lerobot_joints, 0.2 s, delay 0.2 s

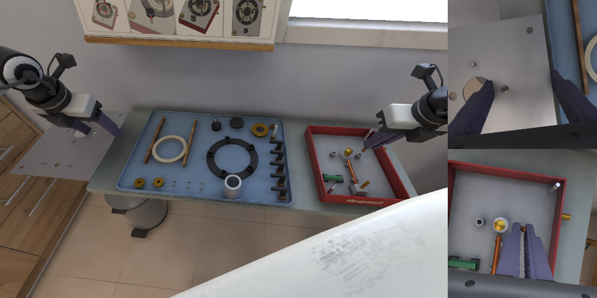R joints 27 117 -55 121 -96 43 -135, 330 -534 90, 28 -13 -95, -42 -91 0, 7. L joints 90 32 -98 73 -93 65 -163, 632 169 90, 28 -13 -95, -43 -90 0, 81. Torso joints 334. Base. Head -20 52. Camera 141 -26 516, 58 -21 -79, -34 -94 0
{"right_j1.pos": 27.4, "right_j2.pos": 116.8, "right_j3.pos": -55.3, "right_j4.pos": 121.3, "right_j5.pos": -95.7, "right_j6.pos": 43.2, "right_j7.pos": -135.4, "right_grip.pos": 5, "left_j1.pos": 90.0, "left_j2.pos": 31.5, "left_j3.pos": -98.2, "left_j4.pos": 73.3, "left_j5.pos": -92.9, "left_j6.pos": 65.0, "left_j7.pos": -162.6, "left_grip.pos": 64, "t1.pos": 334.1, "forward.pos": 0.0, "left.pos": 0.0, "turn_left.pos": 0.0, "pan.pos": -20.0, "tilt.pos": 51.9}

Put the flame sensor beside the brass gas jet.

{"right_j1.pos": 26.7, "right_j2.pos": 115.8, "right_j3.pos": -55.9, "right_j4.pos": 121.2, "right_j5.pos": -97.6, "right_j6.pos": 42.5, "right_j7.pos": -134.1, "right_grip.pos": 4, "left_j1.pos": 90.3, "left_j2.pos": 31.4, "left_j3.pos": -98.4, "left_j4.pos": 73.5, "left_j5.pos": -93.2, "left_j6.pos": 65.3, "left_j7.pos": -162.3, "left_grip.pos": 56, "t1.pos": 334.2, "forward.pos": -0.1, "left.pos": 0.0, "turn_left.pos": 0.0, "pan.pos": -20.0, "tilt.pos": 51.8}
